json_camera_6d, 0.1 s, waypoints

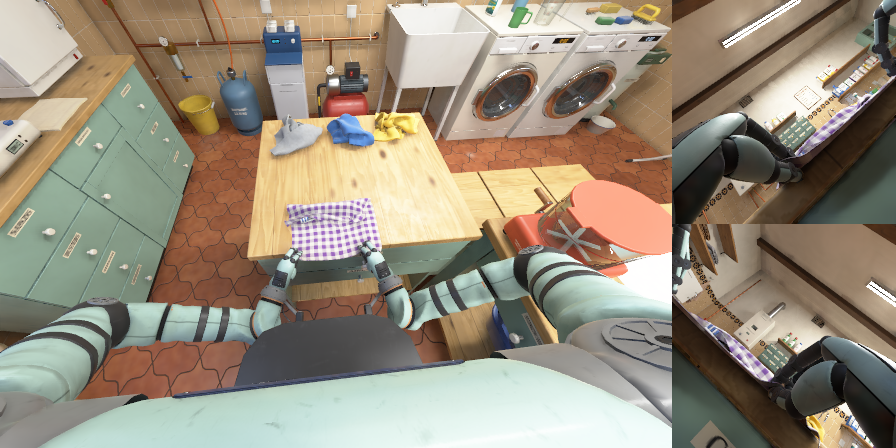R 77 73 658, -35 -37 86, -21 -86 -46, 0, tips 13 36 102, 19 44 105, 3 42 103. L -109 88 646, 23 -41 88, -15 88 45, 0, tips 12 -32 106, 19 -43 106, 3 -43 107. Base. Head -6 54. Camera 1423, 1 -53 -85
{"right": {"position": [0.077, 0.073, 0.658], "rotation": [-0.912, 0.343, -0.223, -0.212, -0.862, -0.460], "gripper": 0.000, "thumb": [0.013, 0.036, 0.102], "index": [0.019, 0.044, 0.105], "middle": [0.003, 0.042, 0.103]}, "left": {"position": [-0.109, 0.088, 0.646], "rotation": [0.961, 0.238, -0.140, -0.152, 0.880, 0.449], "gripper": 0.000, "thumb": [0.012, -0.032, 0.106], "index": [0.019, -0.043, 0.106], "middle": [0.003, -0.043, 0.107]}, "base": [0.000, 0.000, 0.000], "head": [-0.100, 0.949]}

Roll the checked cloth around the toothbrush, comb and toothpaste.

{"right": {"position": [0.076, 0.073, 0.660], "rotation": [-0.918, 0.334, -0.213, -0.207, -0.862, -0.462], "gripper": 0.000, "thumb": [0.015, 0.050, 0.096], "index": [0.017, 0.031, 0.099], "middle": [0.003, 0.039, 0.102]}, "left": {"position": [-0.109, 0.088, 0.648], "rotation": [0.961, 0.237, -0.142, -0.152, 0.882, 0.447], "gripper": 0.000, "thumb": [0.014, -0.051, 0.099], "index": [0.017, -0.032, 0.101], "middle": [0.004, -0.034, 0.102]}, "base": [0.000, 0.000, 0.000], "head": [-0.098, 0.944]}
